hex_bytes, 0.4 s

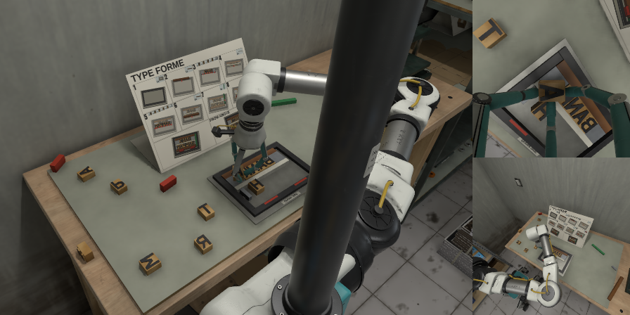R 65 772 796, -1 98 18, 46 -15 88, 27, tips 0 -27 199, 25 15 199, -3 1 198. Base. Camera 854, 4 67 74, 100 -5 0

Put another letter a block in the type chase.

6E290581280B895517EEB800800800800800800800800800800800800
